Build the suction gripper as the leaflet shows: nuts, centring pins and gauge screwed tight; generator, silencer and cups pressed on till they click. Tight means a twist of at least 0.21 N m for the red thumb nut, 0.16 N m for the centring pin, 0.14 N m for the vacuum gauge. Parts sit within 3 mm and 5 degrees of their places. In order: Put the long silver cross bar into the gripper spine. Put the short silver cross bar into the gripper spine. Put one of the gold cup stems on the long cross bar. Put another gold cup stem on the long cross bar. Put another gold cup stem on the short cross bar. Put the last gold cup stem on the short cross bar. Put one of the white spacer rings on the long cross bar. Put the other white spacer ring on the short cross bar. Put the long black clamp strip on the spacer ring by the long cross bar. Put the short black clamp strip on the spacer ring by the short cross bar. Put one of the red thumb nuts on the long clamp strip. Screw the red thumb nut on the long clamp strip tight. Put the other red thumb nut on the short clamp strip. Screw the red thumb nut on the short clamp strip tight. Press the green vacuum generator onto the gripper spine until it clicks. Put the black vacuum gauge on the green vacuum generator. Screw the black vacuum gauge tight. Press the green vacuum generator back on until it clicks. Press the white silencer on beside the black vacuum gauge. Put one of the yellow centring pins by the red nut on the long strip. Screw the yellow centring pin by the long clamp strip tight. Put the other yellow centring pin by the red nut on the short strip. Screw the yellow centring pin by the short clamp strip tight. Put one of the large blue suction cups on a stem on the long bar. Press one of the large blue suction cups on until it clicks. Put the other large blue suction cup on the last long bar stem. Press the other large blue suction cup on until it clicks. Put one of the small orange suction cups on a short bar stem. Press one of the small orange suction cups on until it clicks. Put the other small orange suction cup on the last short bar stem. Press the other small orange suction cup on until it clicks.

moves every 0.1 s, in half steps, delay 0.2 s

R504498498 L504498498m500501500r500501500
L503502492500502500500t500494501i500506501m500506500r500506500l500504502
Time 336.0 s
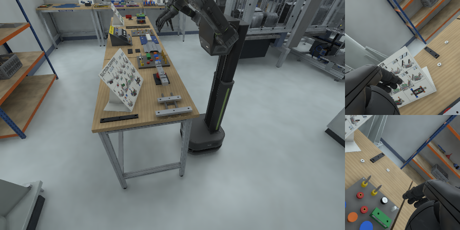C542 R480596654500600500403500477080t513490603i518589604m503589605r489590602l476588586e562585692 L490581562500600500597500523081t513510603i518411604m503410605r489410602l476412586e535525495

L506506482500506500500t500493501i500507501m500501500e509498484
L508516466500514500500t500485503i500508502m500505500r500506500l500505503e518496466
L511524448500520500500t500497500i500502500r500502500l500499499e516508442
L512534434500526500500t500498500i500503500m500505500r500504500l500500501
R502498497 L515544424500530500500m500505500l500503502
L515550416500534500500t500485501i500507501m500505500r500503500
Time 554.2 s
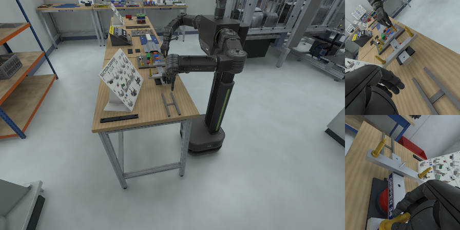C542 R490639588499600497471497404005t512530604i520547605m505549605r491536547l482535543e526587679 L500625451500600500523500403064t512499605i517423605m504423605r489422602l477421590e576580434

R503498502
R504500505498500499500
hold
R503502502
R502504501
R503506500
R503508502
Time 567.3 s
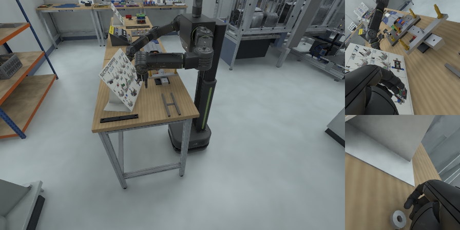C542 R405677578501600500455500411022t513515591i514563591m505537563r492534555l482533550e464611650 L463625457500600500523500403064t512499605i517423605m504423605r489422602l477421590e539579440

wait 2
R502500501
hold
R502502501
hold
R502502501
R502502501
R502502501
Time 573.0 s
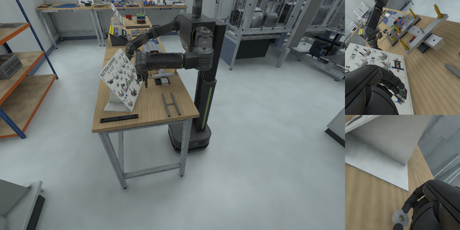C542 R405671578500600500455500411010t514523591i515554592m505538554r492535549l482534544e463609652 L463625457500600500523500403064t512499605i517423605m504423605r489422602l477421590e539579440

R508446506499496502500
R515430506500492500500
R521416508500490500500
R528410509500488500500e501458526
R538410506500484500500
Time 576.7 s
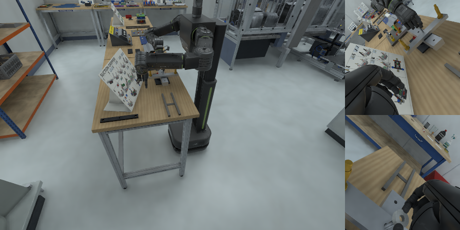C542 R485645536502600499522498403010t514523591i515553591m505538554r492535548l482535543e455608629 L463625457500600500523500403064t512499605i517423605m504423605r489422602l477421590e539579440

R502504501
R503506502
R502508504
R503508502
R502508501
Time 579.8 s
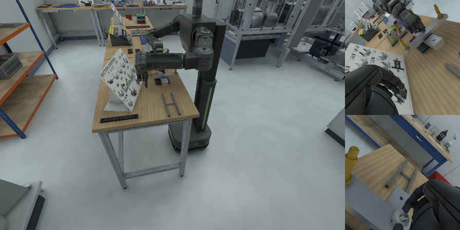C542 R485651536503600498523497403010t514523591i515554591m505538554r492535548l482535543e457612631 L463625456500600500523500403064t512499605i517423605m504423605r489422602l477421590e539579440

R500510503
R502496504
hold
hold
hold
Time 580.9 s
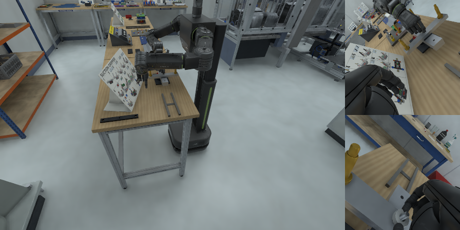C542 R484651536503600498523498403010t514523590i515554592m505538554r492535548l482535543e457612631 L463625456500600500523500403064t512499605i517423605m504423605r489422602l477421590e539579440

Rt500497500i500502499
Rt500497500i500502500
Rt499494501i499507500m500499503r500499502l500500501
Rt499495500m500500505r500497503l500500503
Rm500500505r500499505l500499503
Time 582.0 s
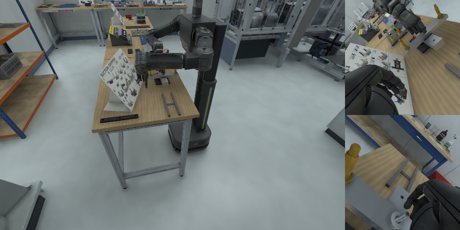C542 R484651536503600498523497403022t513515590i514563592m505536562r492534554l482533549e457612631 L463625457500600500523500403064t512499605i517423605m504423605r489422602l477421590e539579440

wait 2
R502482501502500501500
R502464501
R503444502502500504500
R502434504502502507500
R494434515502504504500
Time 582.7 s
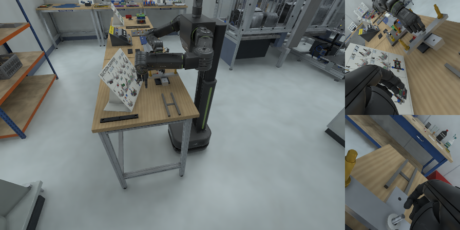C542 R484647536502600499523499403022t513515590i514563592m505537563r492534555l482532550e456609630 L463625457500600500523500403064t512499605i517423605m504423605r489422602l477421590e539579440

R478442533500506503500
R454452561500512500500
R438462583500518500500
R425472596500522500500
R422482597500524500500
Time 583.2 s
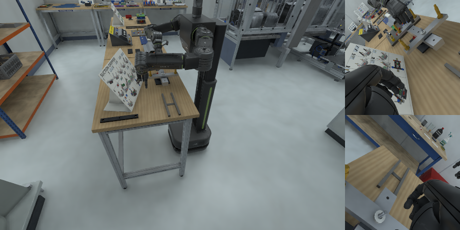C542 R478635544500600500517500401022t513515590i514563592m505537563r492534555l482532550e455602639 L463625456500600500523500403064t512499605i517423605m504423605r489422602l477421590e539579440

R424490588501526498500
R427496578501528498500
R428498569502528501500
R428502566502530501500
R428502563502532501500
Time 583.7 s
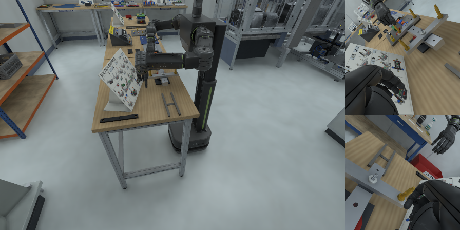C542 R461632562500600499497499400022t513515590i514563592m505537563r492534555l482532550e463597660 L463625457500600500523500403064t512499605i517423605m504423605r489422602l477421590e539579440

R427502560500536500500
R426500559500536500500e528480539
R426498559500538500500
R424496558502538501500
R425496554502538501500
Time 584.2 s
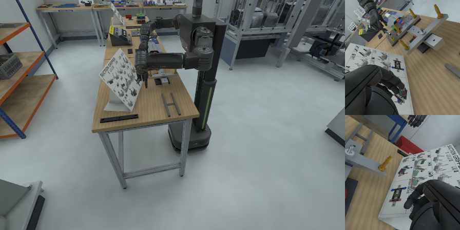C542 R445633575501600499472500404022t513515590i514563592m505537563r492534555l482532550e471593670 L463625457500600500523500403064t512499605i517423605m504423605r489422602l477421590e539579440

R426498552502536501500
R424500551502536501500
R424504551502536501500
R423506550499536502500
R420510547499536502500
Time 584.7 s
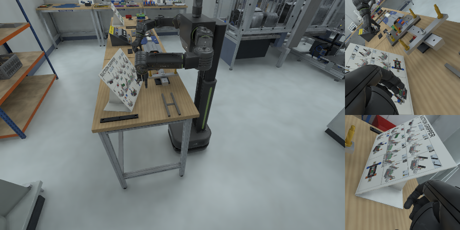C542 R429633586501600500447500415022t513515590i514563592m505537563r492534555l482532550e474592673 L463625457500600500523500403064t512499605i517423605m504423605r489422602l477421590e539579440

R418516543499536502500
R416522542502536501500
R416528542502536501500
R414530538502536501500
R414534535500536503500
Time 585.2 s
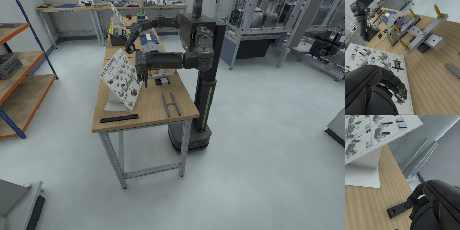C542 R410637596501600500426501432022t513515590i514563592m505537563r492534555l482532550e473593672 L463625457500600500523500403064t512499605i517423605m504423605r489422602l477421590e539579440

R415538534500536503500
R418542533500536503500e474514465
R419546532500534503500
R418548529500532503500
R422554527502528501500
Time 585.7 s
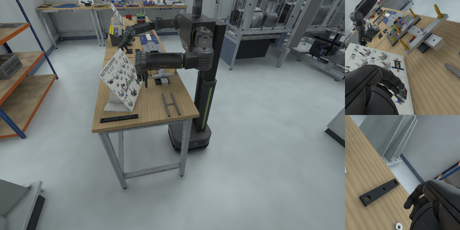C542 R392645603501600499411500454022t513515590i514563592m505537563r492534555l482532550e468596665 L463625457500600500523500403064t512499605i517423605m504423605r489422602l477421590e539579440

R428560523502526501500
R437564520500524503500
R448562516500520503500
R462554511500516503500
R475540506500510503500
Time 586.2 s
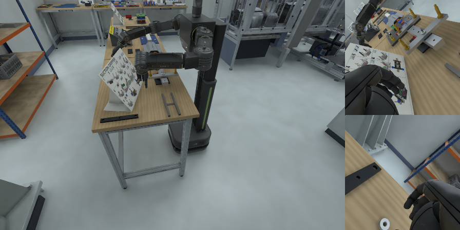C542 R376658609501600499404501472022t513515590i514563592m505537563r492534555l482532550e462602654 L463625457500600500523500403064t512499605i517423605m504423605r489422602l477421590e539579440

R486524502500506503500
hold
R500502500
hold
hold
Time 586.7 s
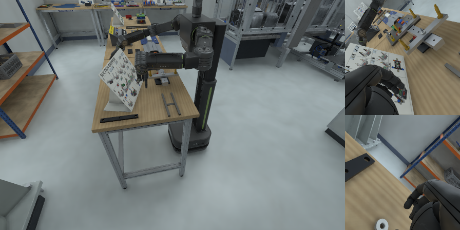C542 R372664609500600500403500477022t513515590i514563592m505537563r492534555l482532550e460605650 L463625457500600500523500403064t512499605i517423605m504423605r489422602l477421590e539579440

R502502501
R500508500
R500516497
R500522497
R501528498
R501532498
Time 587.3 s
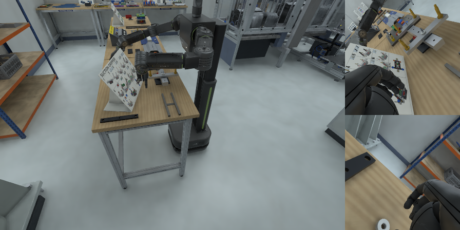C542 R372666609500600500403500477022t513515590i514563592m505537563r492534555l482532550e460606648 L463625457500600500523500403064t512499605i517423605m504423605r489422602l477421590e539579440

R502534501502500501500
R503532500
R503530500
R503528502
R503522502
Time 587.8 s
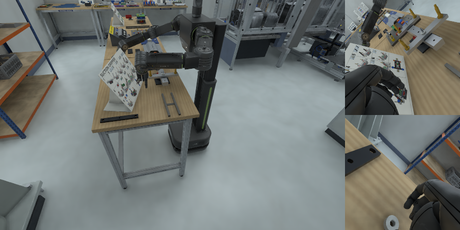C542 R372673609500600500403500477022t513515590i514563592m505537563r492534555l482532550e460609645 L463625457500600500523500403064t512499605i517423605m504423605r489422602l477421590e539579440

R503516502
hold
hold
hold
hold
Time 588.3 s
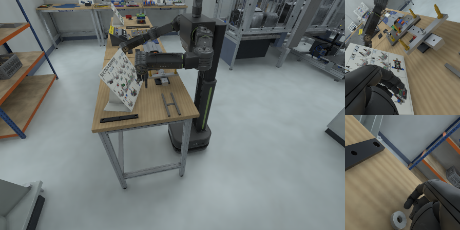C542 R372677609500600500403500477022t513515590i514563592m505537563r492534555l482532550e460610644 L463625457500600500523500403064t512499605i517423605m504423605r489422602l477421590e539579440

R503500500
hold
R503502500
R503502502
R503502502
R503502502
hold
R502502501
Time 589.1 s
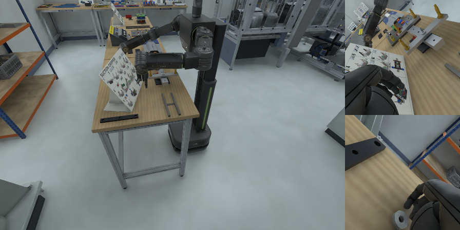C542 R372677609500600500403500477022t513515590i514563592m505537563r492534555l482532550e460611643 L463625457500600500523500403064t512499605i517423605m504423605r489422602l477421590e539579440

hold
hold
hold
Rt500503500i500497500
Rt500505500i500495500
Rt501505500
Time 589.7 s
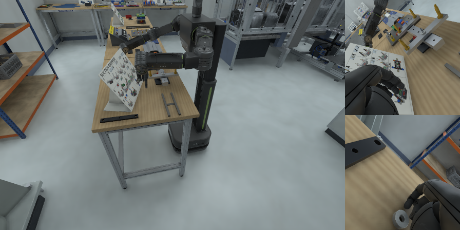C542 R372678609500600500403500477022t513515590i514563592m505537563r492534555l482532550e460611643 L463625457500600500523500403064t512499605i517423605m504423605r489422602l477421590e539579440

Ri501495500
Ri501495500
Rt500502500i501495500
Rt500502500i500495500
Rt500503500i500495500
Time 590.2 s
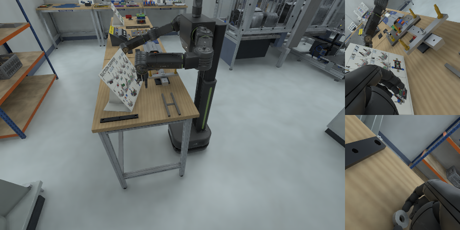C542 R372678609500600500403500477012t514521591i515555592m505537563r492534555l482532550e460611643 L463625457500600500523500403064t512499605i517423605m504423605r489422602l477421590e539579440

Rt500500499i500499499
R503500502t500502499i501497498m500500498r500500499l500501499
R503502502t500503498m500500497r500500497l501500498
Rt500505499i500496499
R503502500i500495498m500500497l501500498
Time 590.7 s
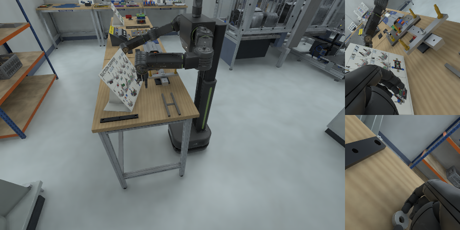C542 R372678609500600500403500477010t514522590i515553591m505537561r492534554l482533549e460611643 L463625457500600500523500403064t512499605i517423605m504423605r489422602l477421590e539579440

Rt500503499m500500497r500500498l500500498
Rr500500498
Rm500500497r500500498l500500498
hold
hold
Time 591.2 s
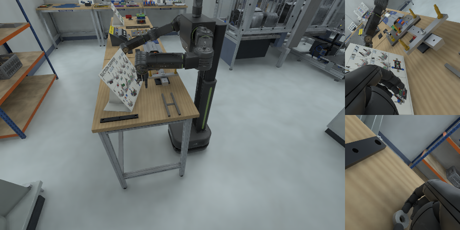C542 R372678609500600500403500477009t514523590i515554592m505537556r492533550l482533546e460611643 L463625457500600500523500403064t512499605i517423605m504423605r489422602l477421590e539579440

Rm500501498r499501499l500501499
hold
hold
hold
Rr500501499l500501499
R503500502
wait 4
R504494501
R504486501
R502478501
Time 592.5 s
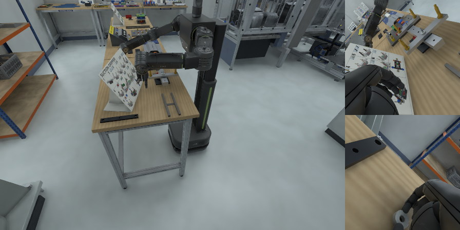C542 R372678609500600500403500477010t515523590i515554592m505538554r491535548l482535544e460611643 L463625457500600500523500403064t512499605i517423605m504423605r489422602l477421590e539579440

R500476503
R502476501
R503476500
R503474500
R503474502
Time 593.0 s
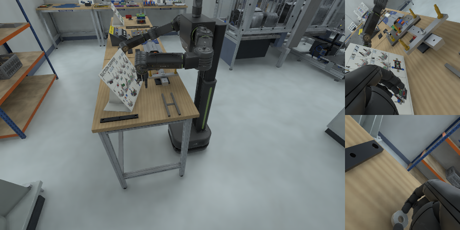C542 R372674609500600500403500477010t515523591i515554592m505538554r491535548l482535544e460609645 L463625457500600500523500403064t512499605i517423605m504423605r489422602l477421590e539579440

hold
R503490502
hold
hold
hold
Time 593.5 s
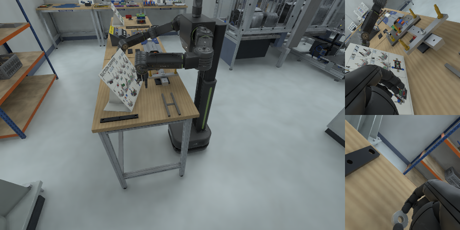C542 R372671609500600500403500477010t515523591i515554592m505538554r491535548l482535544e460608647 L463625457500600500523500403064t512499605i517423605m504423605r489422602l477421590e539579440

R506486502500496500500
R513470502500494500500
R522448504498488499500
R529434504498484499500
R538420503498478499500
R545414504497474500500
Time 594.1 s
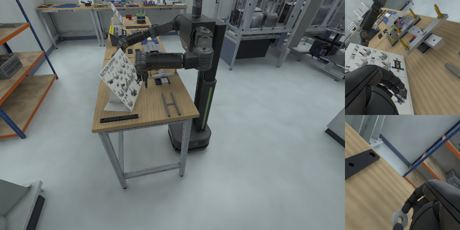C542 R374665609500600500404500472010t515523591i515554592m505538554r491535548l482535544e462605652 L463625457500600500523500403064t512499605i517423605m504423605r489422602l477421590e539579440

R552420501498472499500
R556432499498470499500
R560444493498468499500
R566452489498466499500
R571454486500466500500
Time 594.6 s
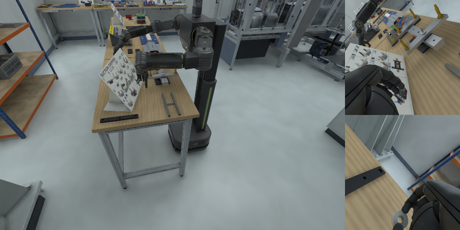C542 R384649609499600500411499454010t515523591i515553592m505538554r491535548l482535544e467599664 L463625457500600500523500403064t512499605i517423605m504423605r489422602l477421590e539579440

R572454484501464498500
R573458482500464497500e520476530
R577462480500462497500
R580466480498462499500
R584470478498462499500
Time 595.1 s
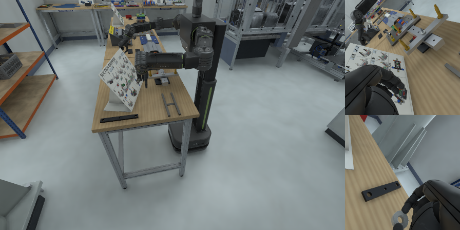C542 R399640606499600500425500433010t515523591i515553591m505538554r491535548l482535544e473595671 L463625457500600500523500403064t512499605i517423605m504423605r489422602l477421590e539579440

R585474476498462499500
R585478474498462499500
R581482476500462497500
R580486477501462498500
R577490480501462498500
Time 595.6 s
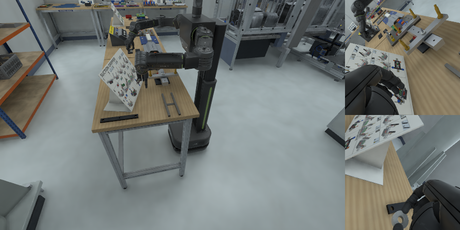C542 R416634600499600499447499415009t515523591i515553591m505538554r491535548l482535544e478592677 L463625457500600500523500403064t512499605i517423605m504423605r489422602l477421590e539579440

R576494479498460499500
R574496481498460499500
R576498482498458499500
R579498482498456499500t499503498i501496499
R579498482498456499500
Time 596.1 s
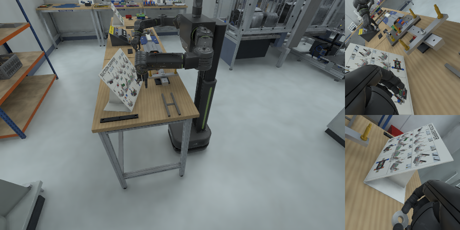C542 R432632596499600500473499404009t515523591i515553591m505538554r491535548l482535544e481591679 L463625457500600500523500403064t512499605i517423605m504423605r489422602l477421590e539579440

R579496482501456498500
R580496483501458498500
R582498481500462500500
R582498481498468499500e498498499
R584500478501474498500e495498496
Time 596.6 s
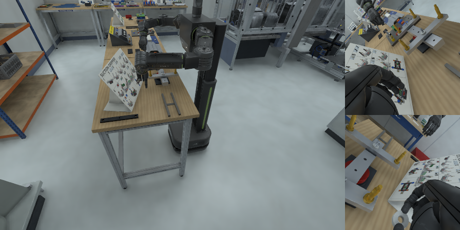C542 R449632592499600500505500400009t514523591i515553591m505538554r491535548l482535544e482592680 L463625457500600500523500403064t512499605i517423605m504423605r489422602l477421590e539579440

R585504476504480495500
R590516470514484491500
R587532468522490487500
R566544475521494488500
R538552486513496492500
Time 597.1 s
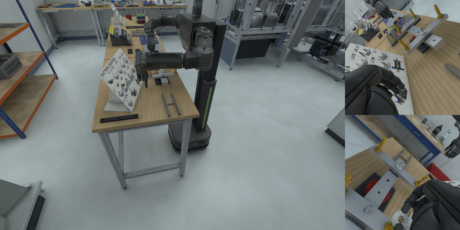C542 R467633587502600504521504402009t514523591i515553591m505538554r491535548l482535544e478593677 L463625457500600500523500403064t512499605i517423605m504423605r489422602l477421590e539579440

R518552496
R509544502
R505528504500500500500
hold
hold
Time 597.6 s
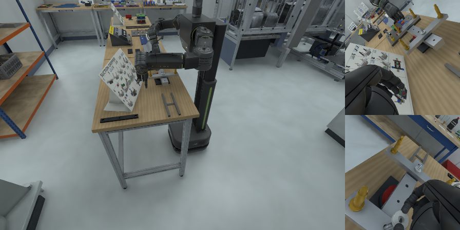C542 R474644584506599513524511404009t514524591i515553591m505538554r491535548l482535544e476599673 L463625457500600500523500403064t512499605i517423605m504423605r489422602l477421590e539579440

hold
hold
R499500502505500496500
R499502502510500493500
R499504502509500492500
R500504500
